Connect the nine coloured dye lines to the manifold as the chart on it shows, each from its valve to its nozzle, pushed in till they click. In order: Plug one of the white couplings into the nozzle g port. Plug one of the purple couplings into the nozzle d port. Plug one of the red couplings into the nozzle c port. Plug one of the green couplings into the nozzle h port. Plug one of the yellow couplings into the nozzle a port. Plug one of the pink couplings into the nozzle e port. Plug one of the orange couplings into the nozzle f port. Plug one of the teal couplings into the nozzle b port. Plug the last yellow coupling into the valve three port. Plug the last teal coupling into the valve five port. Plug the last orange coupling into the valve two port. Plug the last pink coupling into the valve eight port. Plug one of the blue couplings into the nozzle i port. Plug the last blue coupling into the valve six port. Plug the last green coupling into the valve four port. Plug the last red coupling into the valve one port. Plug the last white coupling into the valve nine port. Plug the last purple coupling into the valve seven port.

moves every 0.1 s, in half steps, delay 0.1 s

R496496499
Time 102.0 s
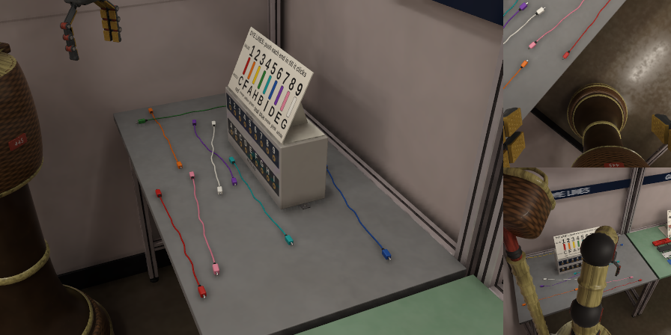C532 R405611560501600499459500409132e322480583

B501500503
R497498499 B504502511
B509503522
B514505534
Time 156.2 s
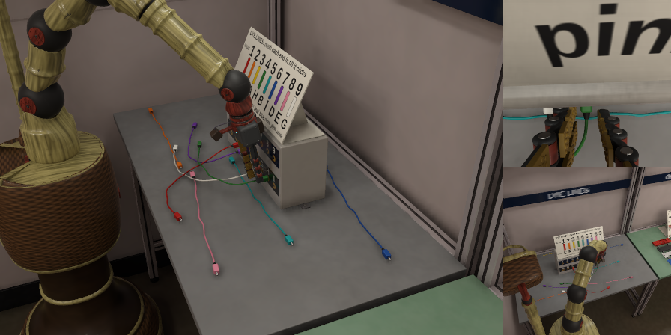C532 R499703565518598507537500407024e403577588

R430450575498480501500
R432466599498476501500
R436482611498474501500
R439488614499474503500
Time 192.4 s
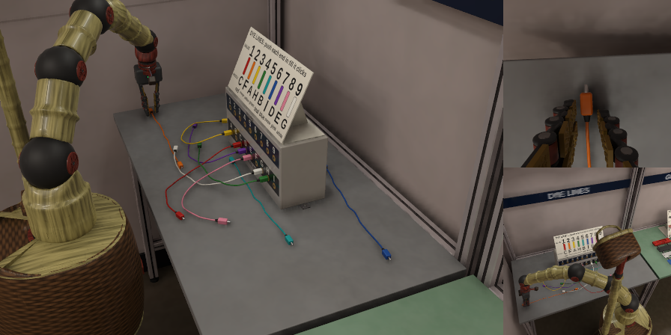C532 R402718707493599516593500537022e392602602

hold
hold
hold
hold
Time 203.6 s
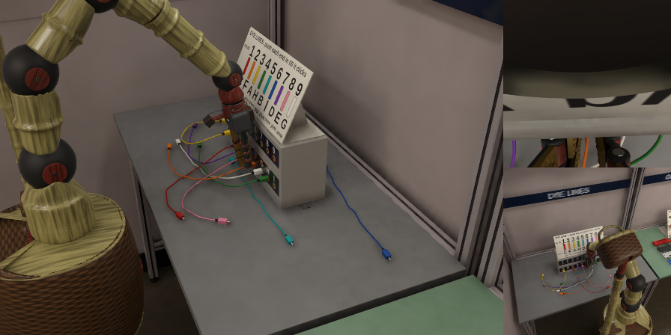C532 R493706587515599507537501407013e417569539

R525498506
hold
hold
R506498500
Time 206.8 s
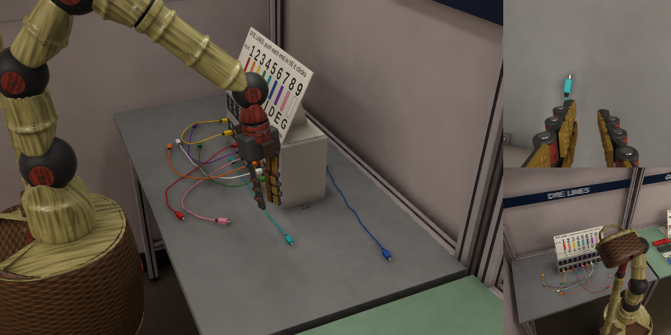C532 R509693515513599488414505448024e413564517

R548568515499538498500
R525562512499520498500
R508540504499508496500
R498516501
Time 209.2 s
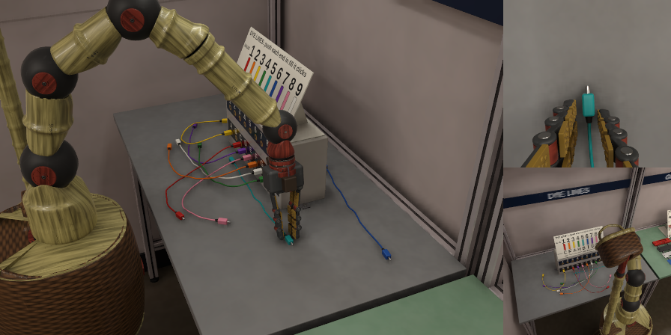C532 R519718518507598484407500463024e438579521

R497496499500500500476
hold
hold
hold
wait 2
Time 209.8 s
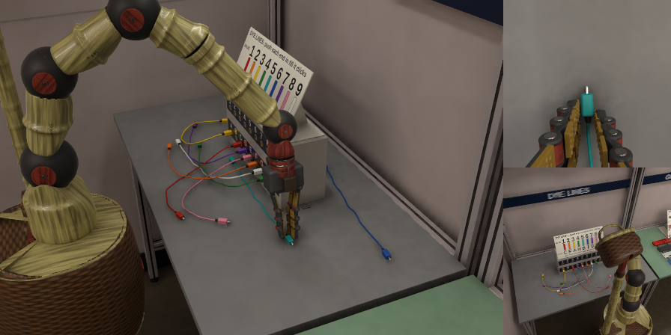C532 R519718518507598484407500463014e438579521

hold
hold
hold
hold
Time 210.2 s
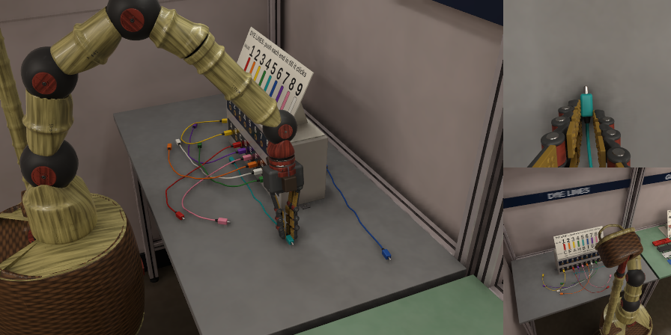C532 R519718518507598484407500463013e438579521

R498472501
R497444497
R494416481500494500500
R485404461501488502500
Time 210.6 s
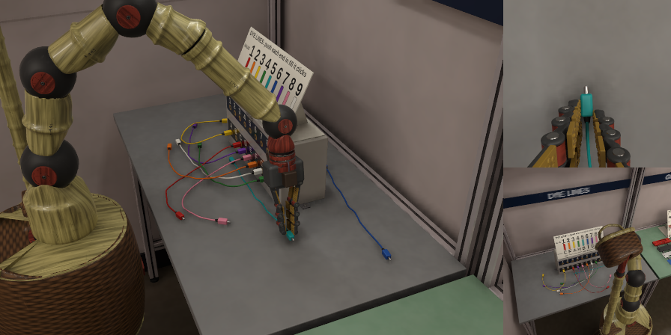C532 R519713518507598484407501463013e435576520

R483396444501484502500
R481394432500482500500
R479396427500482500500
R477398426499480503500
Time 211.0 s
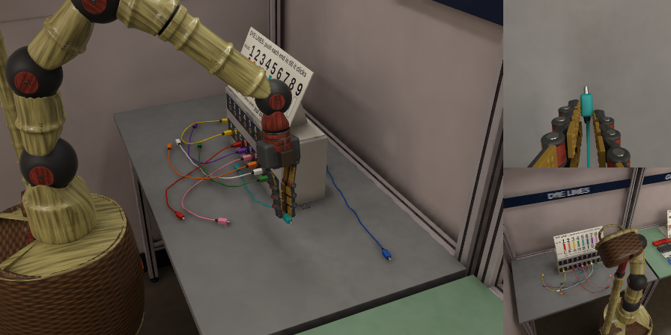C532 R516692507509599485412501453013e422567515

R479398425499478503500
R479400425499478503500
R479398425498480501500
R477398426498478501500
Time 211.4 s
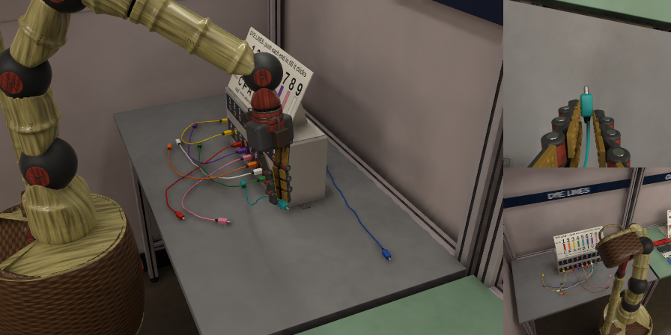C532 R512671491511599487420501440013e409560511

R474396429498476501500
R468398443498472501500
R455418492498462501500
R446448546498456501500
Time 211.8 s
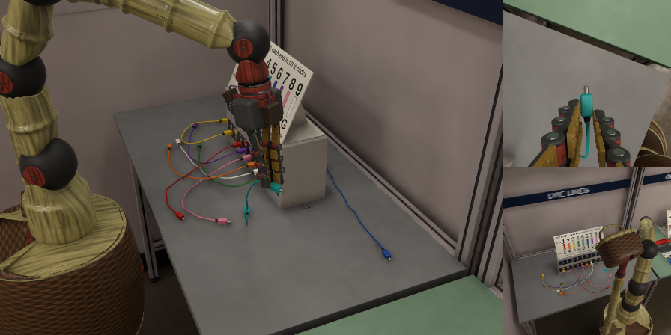C532 R506650477514598489432501427013e398557509

R450488589498462501500
R460522611501472502500
R467542615503476503500
R470544612503478501500
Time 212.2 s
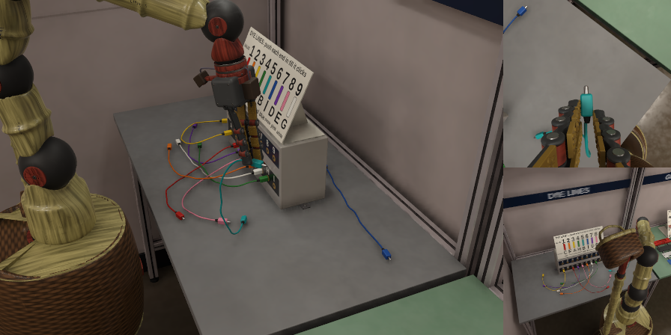C532 R496646493516598491454499411013e385555513

R468544610503478501500
R467542613502478499500
R467542615504478501500
R469544614504478501500
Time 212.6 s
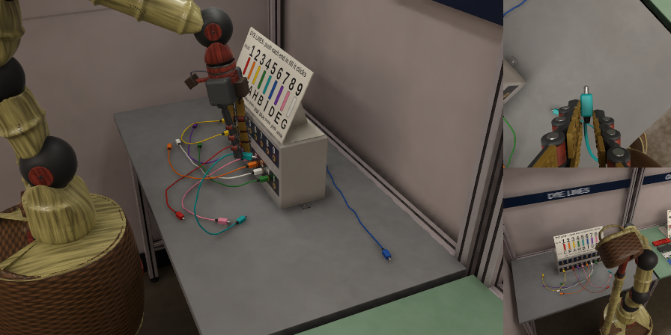C532 R490656517517598493469499405013e379555514

R470544612504480501500
R469544612503480501500
R469542612503478501500
R469544612504478501500
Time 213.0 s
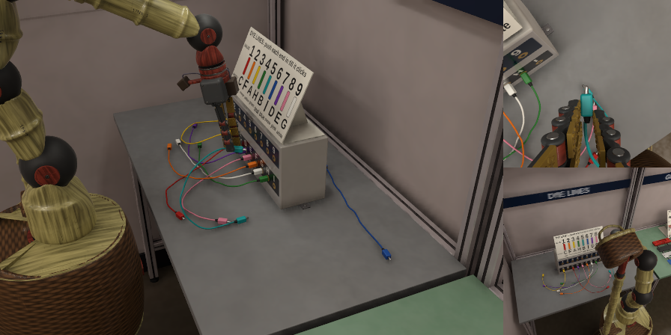C532 R484665541517598496484499401013e380556515

R469544612504478501500
R470544612504478501500
R471544613504478501500
R470546612503478501500
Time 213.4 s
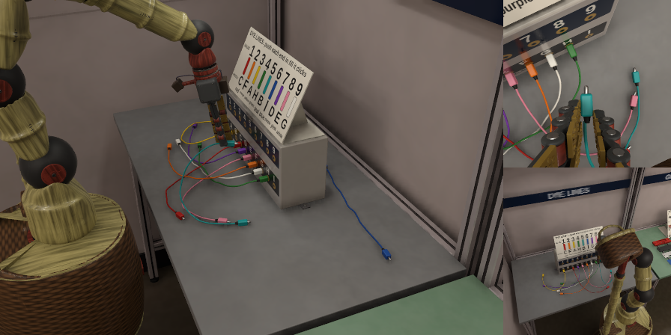C532 R478675565518598499500499400013e386557519

R470544612503478501500
R470542612504480501500
R470544612504480501500
R470544612502478499500
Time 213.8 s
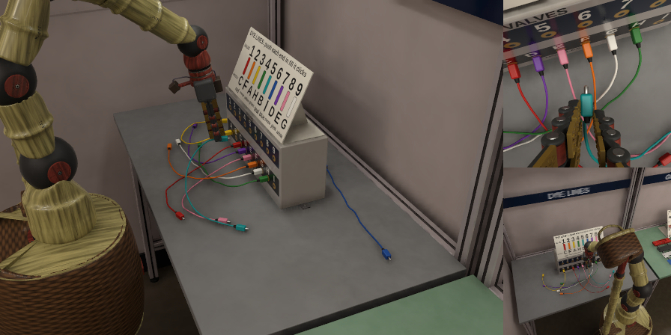C532 R472684590517598502516499401013e394560529

R475546612502478499500
R481550610504480501500
R495556597504482501500
R510558579504486501500
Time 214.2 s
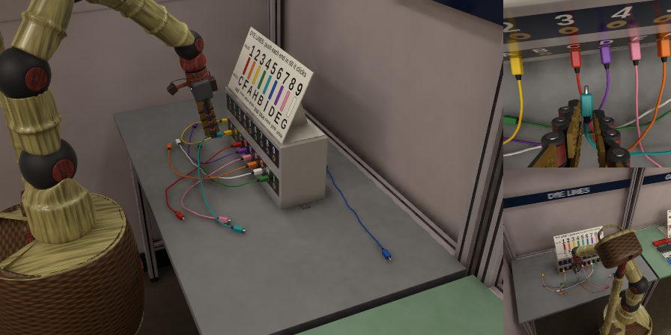C532 R467695614517598504531499405013e402565544

R523550549
R529538524
R519518506
R506504498
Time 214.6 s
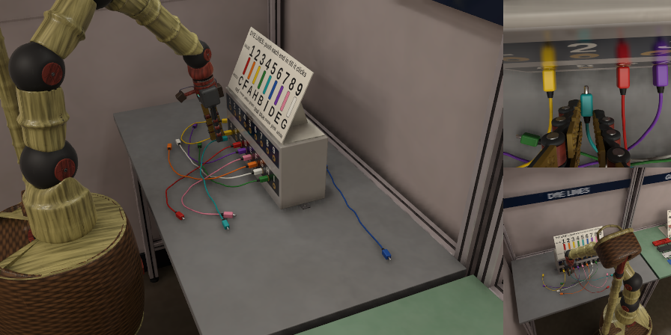C532 R471706626516599506537500407013e410572555

R499496498
hold
hold
hold
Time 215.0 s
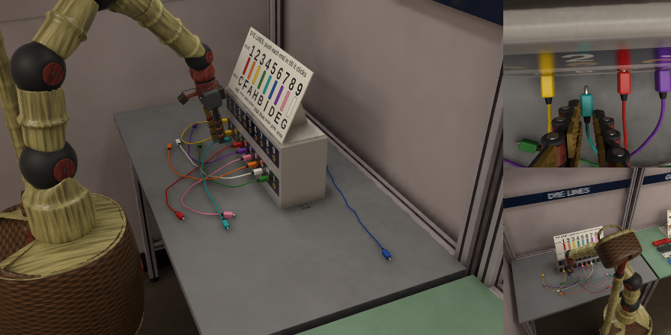C532 R471707626516598507537500407013e410573556

R501496497
R501496497
hold
hold
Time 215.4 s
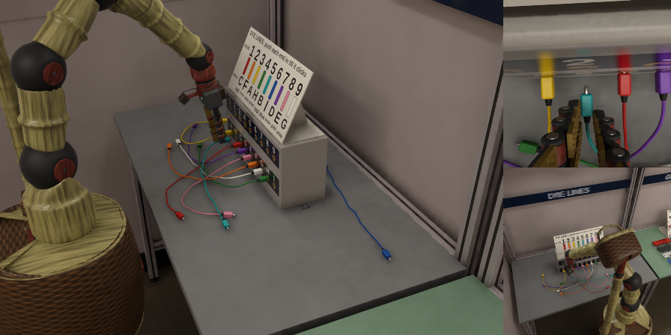C532 R472707626516598507537500407013e410573556

R506494498500496500500
R511492501499494498500
R516496503
R516502503
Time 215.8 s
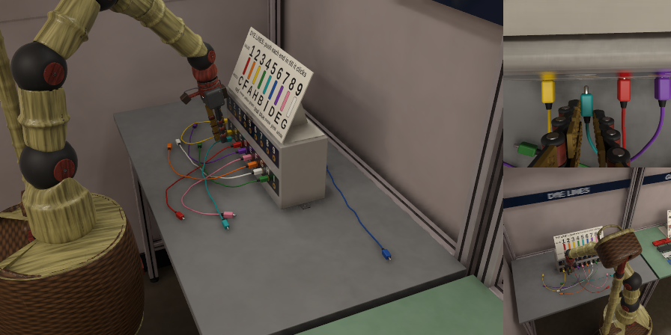C532 R473706627517598507539500408013e411573556

R514500504
R516496503
R521496506
R529496509
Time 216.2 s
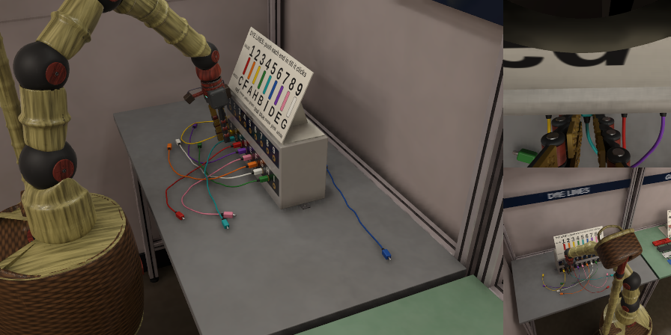C532 R476707627516599506539500408013e413574558

R529496509
R522496507
R510498503
R499498498
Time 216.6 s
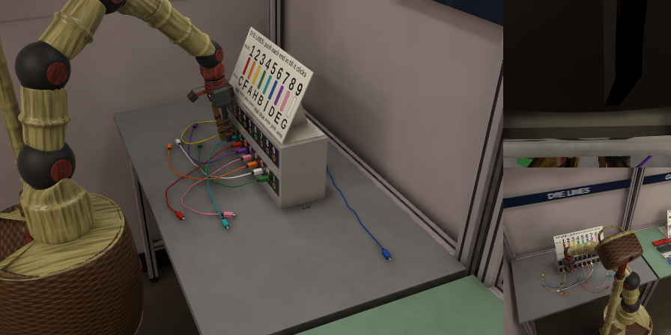C532 R477706628515599506539499408013e415576559

R497498497
hold
R499496496
hold
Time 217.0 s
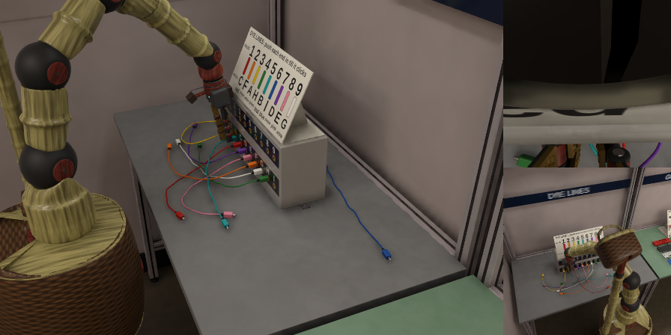C532 R477707628517598507539500408013e414575558

hold
R499496496502500499511
hold
hold
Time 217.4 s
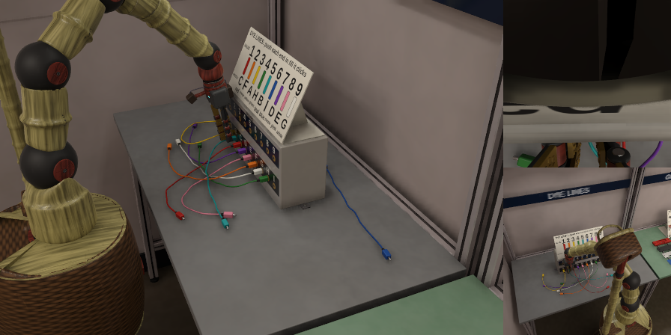C532 R477707628517598507539500408013e414574558

hold
hold
hold
hold
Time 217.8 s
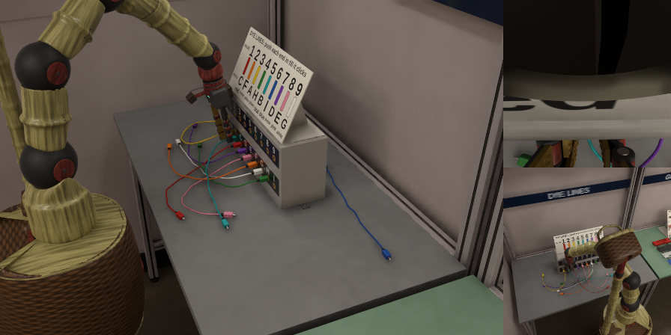C532 R477707628517598507539500408023e413574558

hold
R497494497
R484474491
R469452489
R448438509500504500500
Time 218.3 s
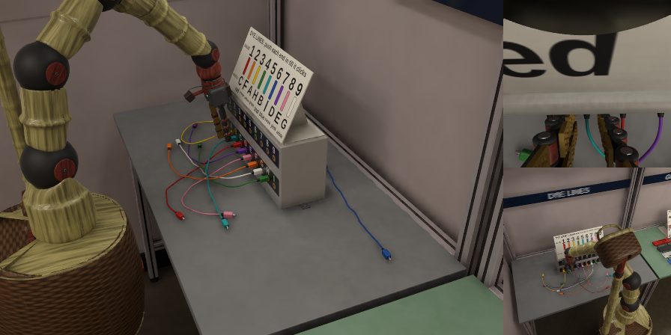C532 R475704627517598507539500408024e412573556

R434440537498508501500
R430454568498512501500
R431468589498514501500
R434478597501516502500
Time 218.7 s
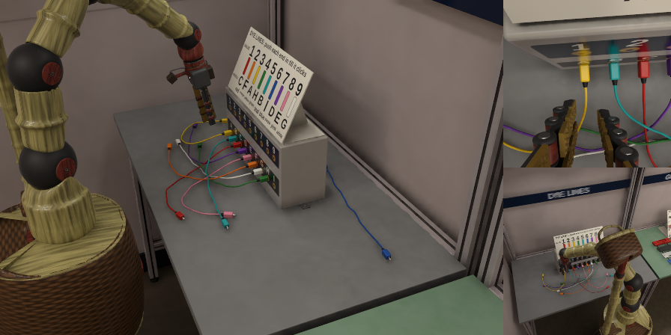C532 R462693637518598506533500406024e404569555

R437478600501516502500
R441484600501518502500
R451490605503518501500
R475502608503520501500
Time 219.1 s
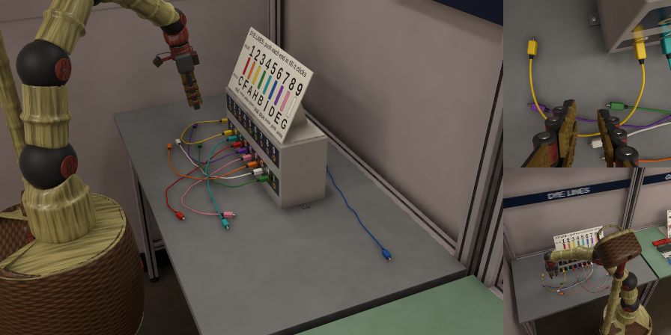C532 R449690659518598503521499402024e401574568

R505514606502522499500
R546532586500520500500
R578544560503518501500
R589548539504516501500
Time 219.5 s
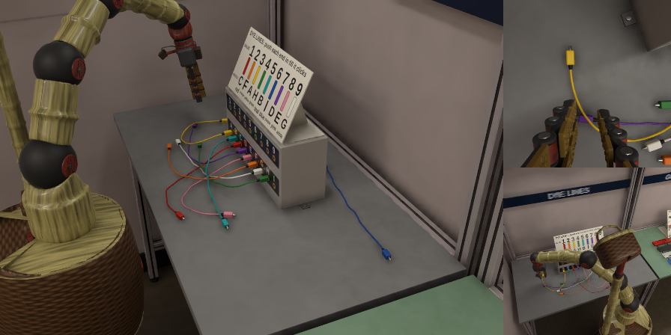C532 R453695680518598499506498400024e405587586

R579546528504512499500
R552546516502506499500
R523544507502502499500
R508526499
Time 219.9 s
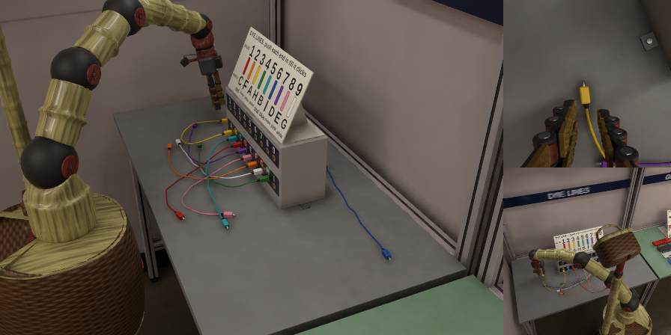C532 R467706686516599498498499400024e414600596

hold
hold
hold
hold
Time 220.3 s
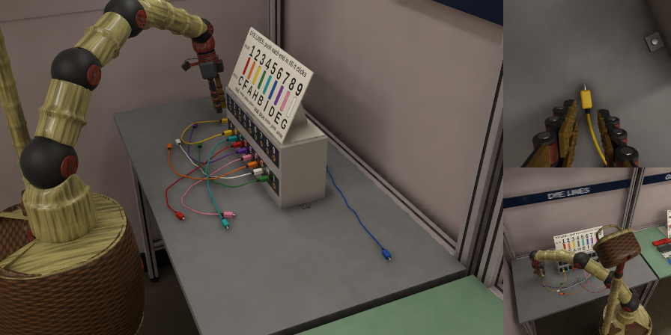C532 R467708686517599499498500400024e415602596

hold
R501516497502494499500
R502534495502490499500
R502542495500490500500
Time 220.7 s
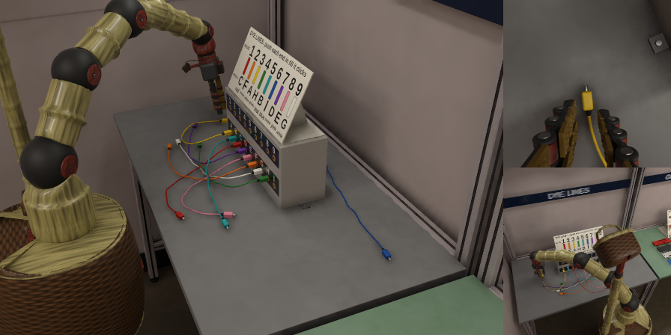C532 R468711686517599500501500400024e415602596

R501532497502492499500
R499520498
R499510496
hold
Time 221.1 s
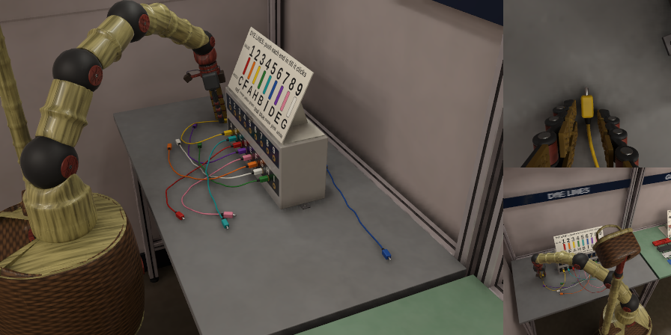C532 R468718686517598501505501400024e416605597

hold
R499496498
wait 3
R497494497
hold
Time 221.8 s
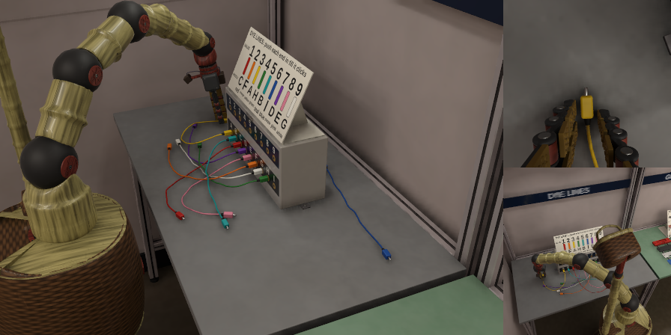C532 R468718686517598502505501400024e416605597

R497494497
hold
hold
hold
R499496496500500500476
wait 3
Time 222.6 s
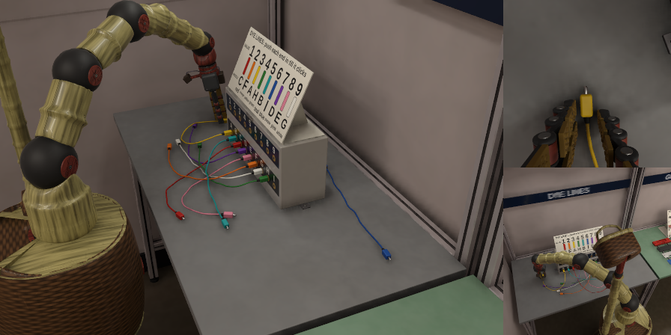C532 R468718686517598501505501400024e416605597

hold
hold
hold
hold
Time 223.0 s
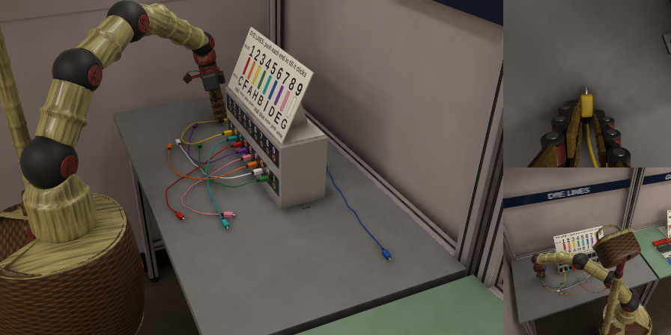C532 R468718686517598501505501400013e416605597

hold
hold
R499470496
R494444496
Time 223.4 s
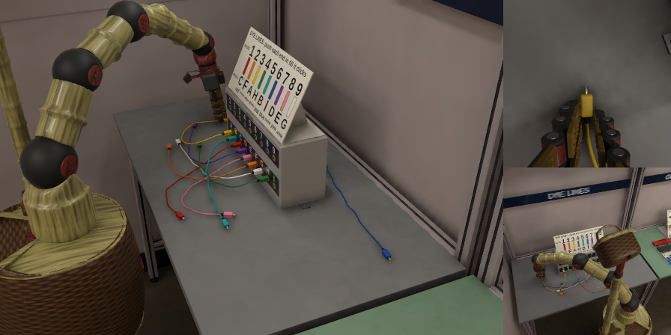C532 R468718686517598501505501400013e416605597

R472420486500496500500
R445414474500494500500
R423412465499492498500
R410422454498490501500
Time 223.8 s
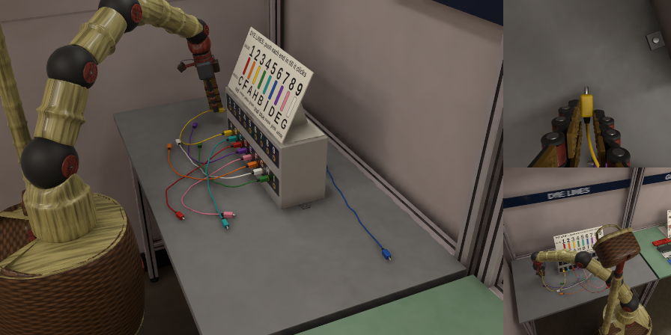C532 R463704684518598503508501400013e412595592

R421432436498488501500
R442434416499486503500
R476442394497486503500
R507450384497486503500
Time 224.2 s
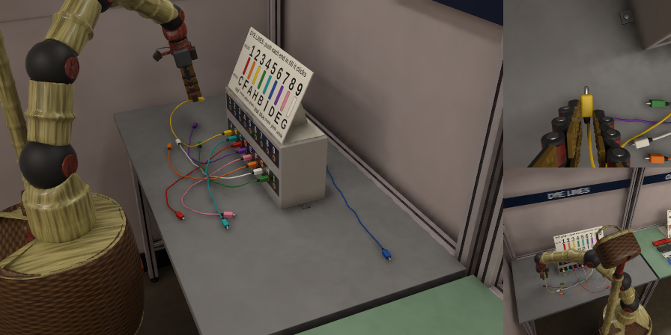C532 R446690671518598504516501401013e401579577

R529462380498488501500
R542468382498490501500
R549472384498490501500
R554476384498488501500
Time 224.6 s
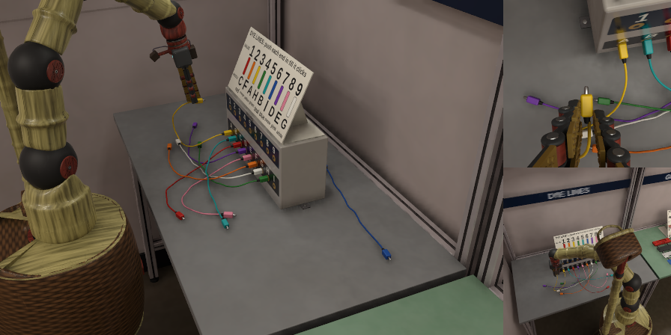C532 R451681647517598506526502403013e398567556

R558478385497488499500
R561484388497490499500
R564500408497492499500
R566518433497494499500
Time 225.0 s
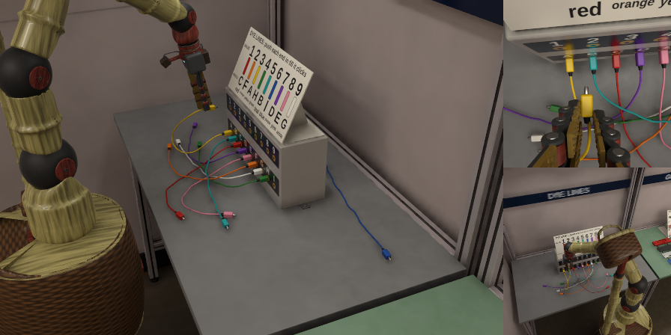C532 R463677623516598508534502406013e397562541

R555532469497496499500
R539534497
R518522504
hold
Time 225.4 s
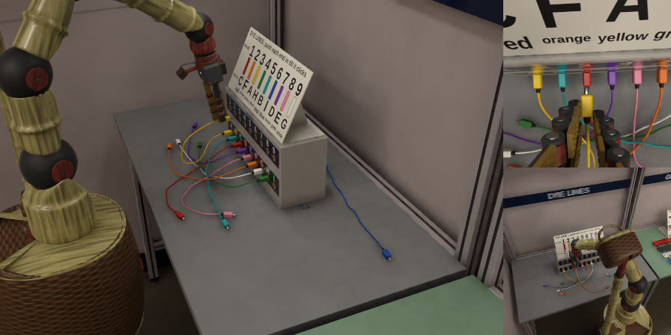C532 R474683615516598507537501407013e403564542

hold
hold
hold
hold
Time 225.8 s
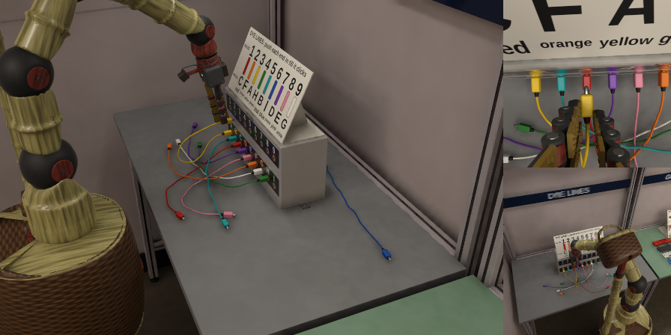C532 R475684615517598507537501407013e403564542

R502498499
R502498499
hold
hold
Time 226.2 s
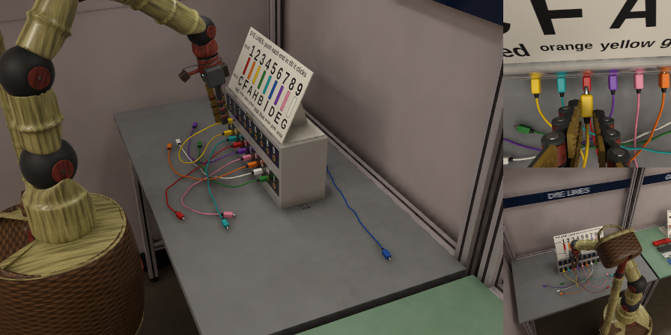C532 R475684616517598507537500407013e403564542

hold
hold
hold
R506492500500496500500
R513488502499494498500
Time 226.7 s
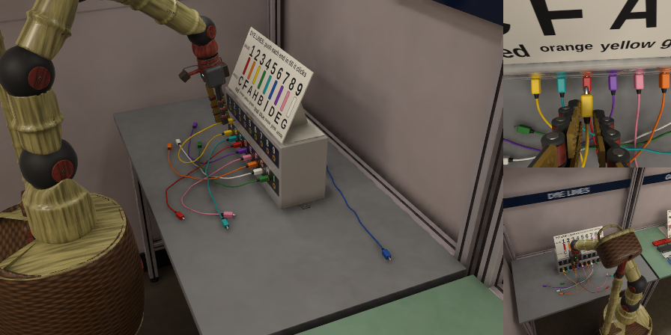C532 R476684616517598507537500407013e403564542

R518494502
R516502503500498500500
R514502504
R514496504
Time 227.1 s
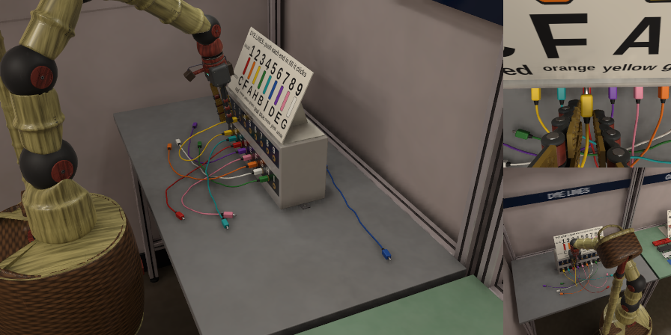C532 R479684617516598507540500408013e405565544

R521494506
R526496508
R529496509
R522496507
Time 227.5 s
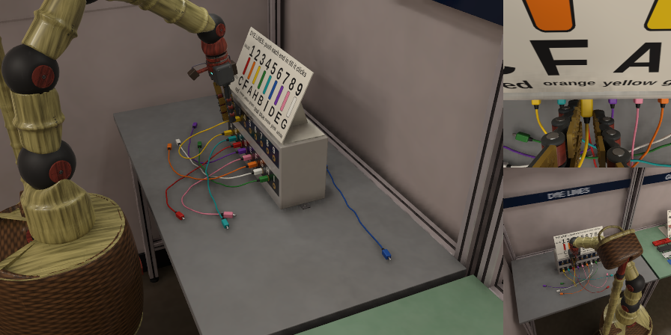C532 R481684618515599506540500408013e408566546

R510498503
R497498499
R497498497
R497496497
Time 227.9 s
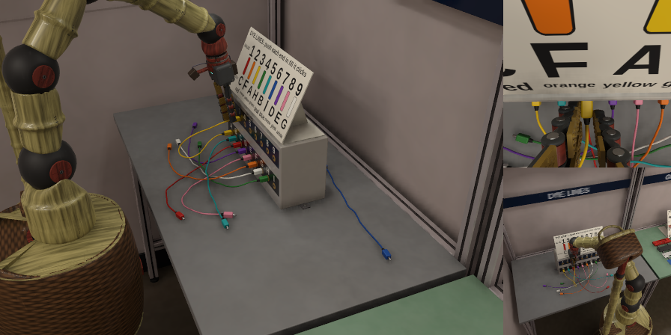C532 R481684618516598507540500408013e408566546

hold
hold
R499496496501500497511
hold
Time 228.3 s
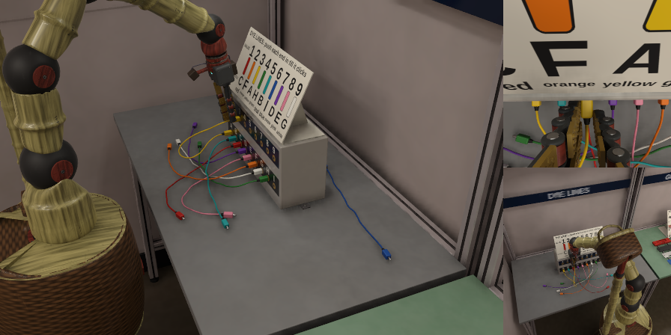C532 R481684618516598507540500408013e407566545

hold
hold
hold
hold
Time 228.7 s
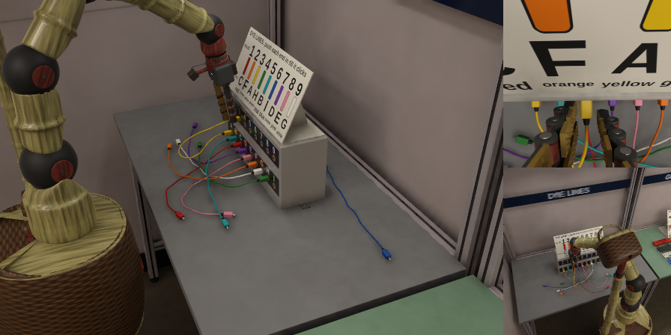C532 R481684618517598507540500408024e407566545

R488484496
R475462489
R464444470500508500500
R464440443500522500500
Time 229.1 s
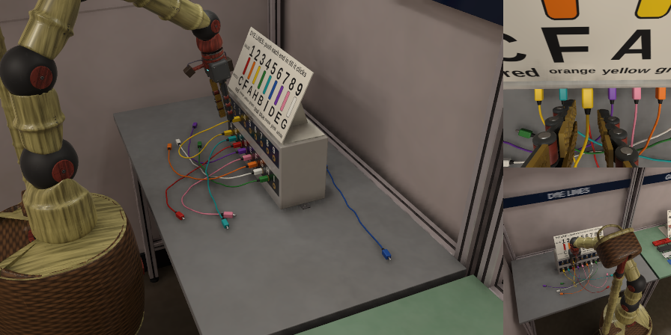C532 R478679616517598507539500408024e404564543

R475460420500538500500
R491490406499552503500
R504518399499560503500
R509530397498562501500
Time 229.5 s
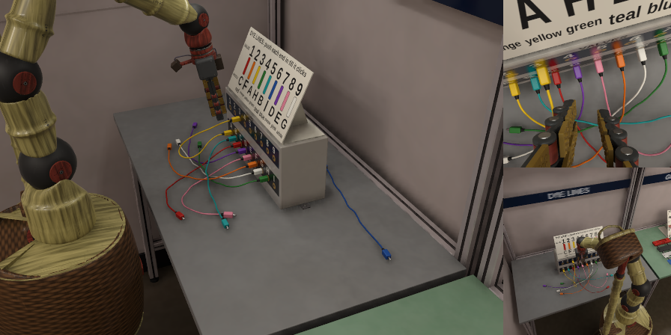C532 R474674599518598503510501401024e395560532

R507534396498562501500
R505536397498562501500
R504538395498560501500
R504542395498560501500
